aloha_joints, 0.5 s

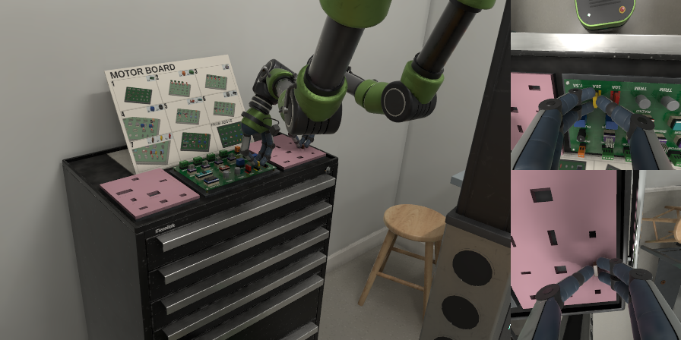R joints 16 15 82 38 -101 87, 550 -293 35, -1 -3 -100, -12 -99 3, 4, tips 0 -11 145, 12 10 147, -12 10 147. L joints -38 29 64 -34 -107 -69, 533 -68 48, -1 -6 -100, 19 98 -7, 0, tips 0 9 145, 12 -9 146, -12 -9 146. Torso joints 827. Base. Camera -286 844 593, 61 -67 -43, -73 -68 3
[-0.661, 0.501, 1.114, -0.587, -1.875, -1.211, 0.00, 0.000, 0.009, 0.145, 0.012, -0.009, 0.146, -0.012, -0.009, 0.146, 0.283, 0.267, 1.426, 0.671, -1.768, 1.520, 0.03, 0.000, -0.011, 0.145, 0.012, 0.010, 0.147, -0.012, 0.010, 0.147, 0.827, 0.000, 0.000, 0.000]

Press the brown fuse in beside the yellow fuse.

[-0.661, 0.504, 1.081, -0.582, -1.851, -1.195, 0.00, 0.000, 0.000, 0.141, 0.012, -0.001, 0.143, -0.012, 0.000, 0.142, 0.283, 0.269, 1.421, 0.671, -1.765, 1.518, 0.00, 0.000, -0.001, 0.141, 0.012, 0.000, 0.143, -0.012, 0.000, 0.143, 0.827, 0.000, 0.000, 0.000]
